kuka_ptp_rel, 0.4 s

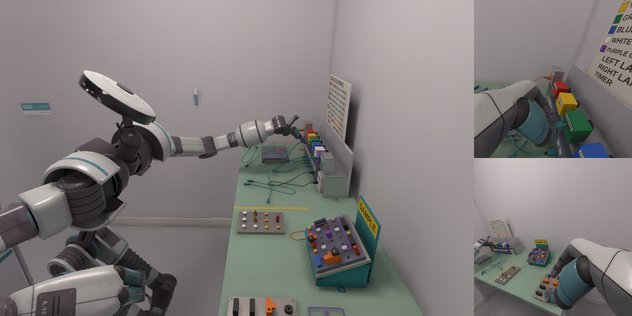R joints 118 117 -69 110 148 -73 -5, 397 -534 407, -6 70 -71, 97 21 13, 13, tips 22 34 153, 23 81 155, 8 54 93. L joints 63 62 -10 79 18 -72 110, 803 843 177, 69 12 -71, 16 -99 -1, 0, tips 23 -44 153, 24 -72 154, 9 -56 78. Torso joints 392. Base. Camera 653 -847 786, -15 91 -40, 99 14 -4

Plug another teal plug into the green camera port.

R: GRIP(13.1)
L: PTP_REL {A1 2.31, A2 -0.50, A3 -1.44, A4 -1.47, A5 0.56, A6 -1.41, A7 -2.77}
L: GRIP(0.3)
